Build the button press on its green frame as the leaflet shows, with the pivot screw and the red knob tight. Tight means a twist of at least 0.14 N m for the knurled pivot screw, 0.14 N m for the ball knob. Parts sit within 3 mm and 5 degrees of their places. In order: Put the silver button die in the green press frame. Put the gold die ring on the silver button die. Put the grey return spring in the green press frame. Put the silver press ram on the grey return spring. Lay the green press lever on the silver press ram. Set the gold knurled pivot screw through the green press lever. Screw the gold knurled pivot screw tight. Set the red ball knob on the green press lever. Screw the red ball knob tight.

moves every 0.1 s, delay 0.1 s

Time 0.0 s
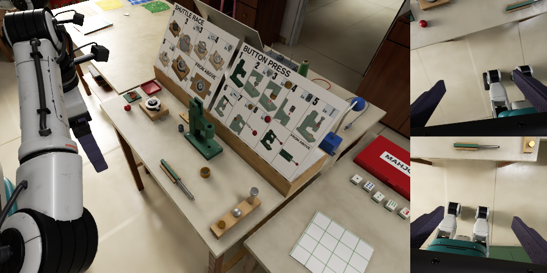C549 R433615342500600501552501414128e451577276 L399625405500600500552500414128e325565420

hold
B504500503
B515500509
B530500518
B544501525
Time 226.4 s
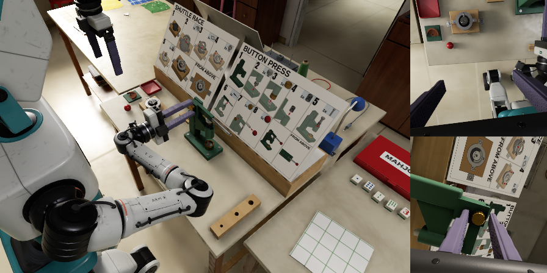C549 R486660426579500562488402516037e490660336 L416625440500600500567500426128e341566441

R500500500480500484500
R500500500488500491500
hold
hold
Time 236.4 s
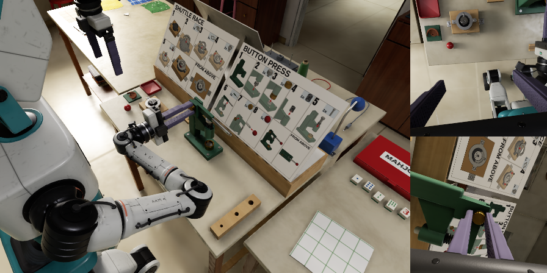C549 R485660426579501562490401513023e489662335 L416625440500600500567500426128e341566441

R500500501504500503500
R500500500504500503500
R500500500504500503500
R500500500505500503500
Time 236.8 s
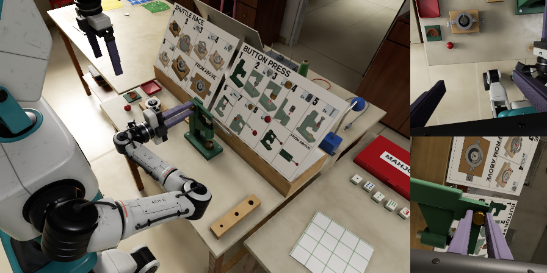C549 R485660426579500562495400508023e488663335 L416625440500600500567500426128e341566441

R500500500506500505500
R500500500509500508500
R500500500511500509500
R500500500511500508500
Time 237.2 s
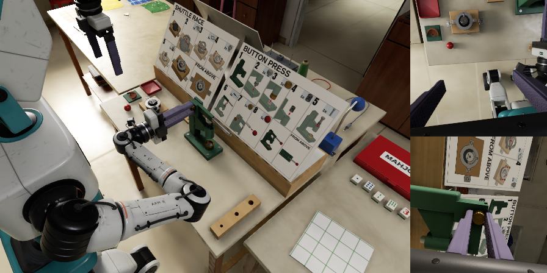C549 R485660426579501562503400498023e487665334 L416625440500600500567500426128e341566441

R501500500507500505500
R501500500505500504500
R501500500504500503500
R500500500504500503500
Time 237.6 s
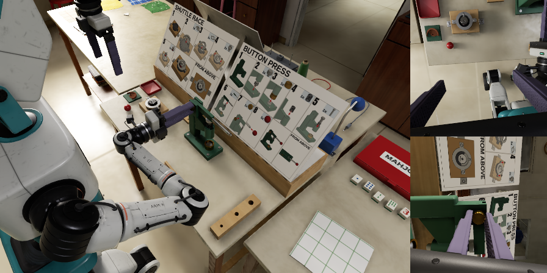C549 R485660425579500562512402486023e486668332 L416625440500600500567500426128e341566441

R500500500504500503500
R500500501504500503500
R500500501504500503500
R500500500504500503500
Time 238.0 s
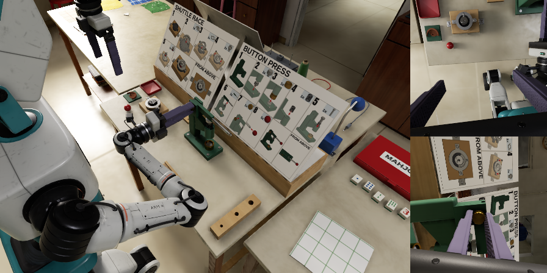C549 R485660425579500562516403480023e485669332 L416625440500600500567500426128e341566441

R500500500506500505500
R500500500510500507500
R500500500512500509500
R500500500509499508500
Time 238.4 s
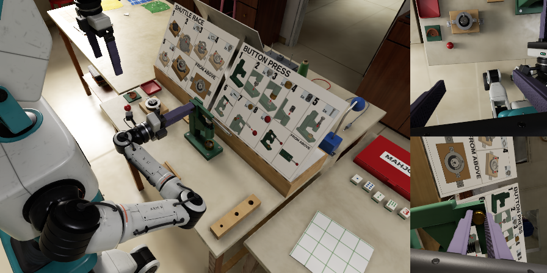C549 R485660425579500562523407471023e484671331 L416625440500600500567500426128e341566441

hold
R501500500501500501500
R501500500501501500506
hold
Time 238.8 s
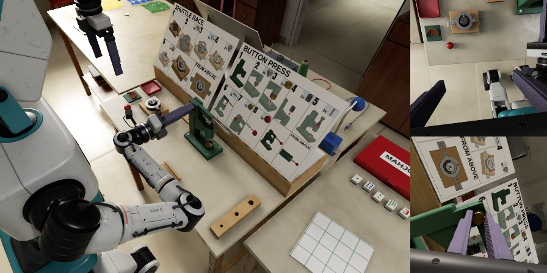C549 R485660425578501563530412464023e483672330 L416625440500600500567500426128e341566441

hold
hold
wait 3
R501500500506500505500
R500500500519500514500
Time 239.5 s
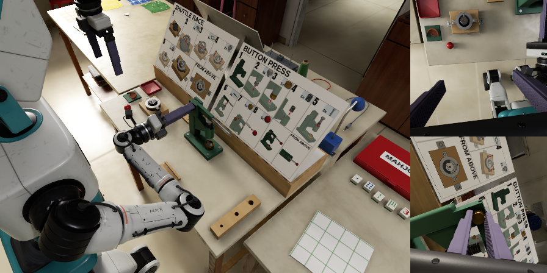C549 R485660425578500562530413462023e483672330 L416625440500600500567500426128e341566441

R500500501528500521500
R500500501530500524500
R500500500530499524500
R500500500530499523500
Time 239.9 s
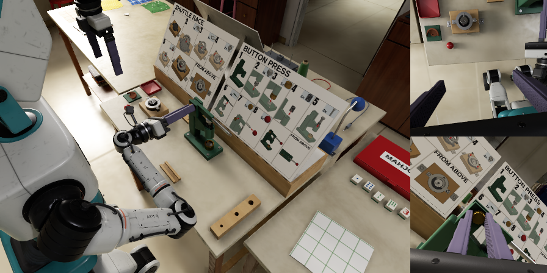C549 R485660425579500562553448433023e477679328 L416625440500600500567500426128e341566441

R500500500526500519500
R500500500518500513500
R500500500512500509500
R500500500510499508500
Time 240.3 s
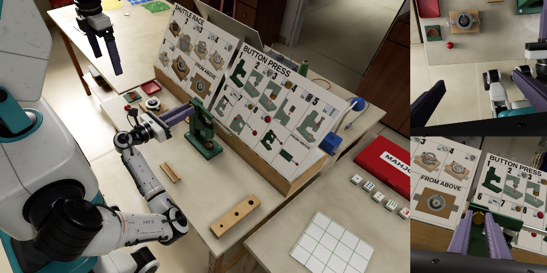C549 R485660425578499562562487422023e471684325 L416625440500600500567500426128e341566441

R500500501510500508500
R500500500510500508500
R500500500510500508500
R500500501510500508500
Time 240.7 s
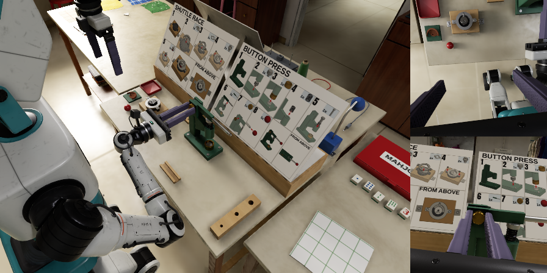C549 R485660425578499562562506422023e469686324 L416625440500600500567500426128e341566441

R501501501510500508500
R500501501515499511500
R500500500523499517500
R500500500528500522500
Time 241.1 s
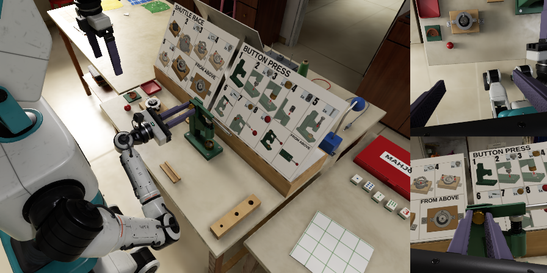C549 R485661425578499562559532426023e466688323 L416625440500600500567500426128e341566441

R501500500525500520500
R501500500518500513500
R501500500512500509500
R500500500510500508500
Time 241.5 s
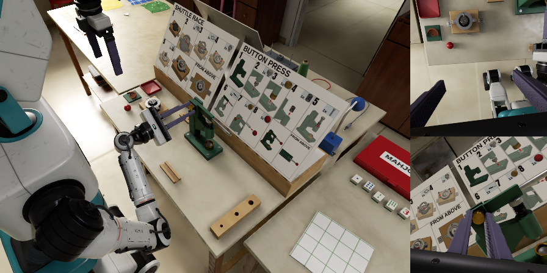C549 R485660425578499562546568443023e459692321 L416625440500600500567500426128e341566441

R500500500510500508500
R500500501510500508500
R500500500510500508500
R500500500510500507500
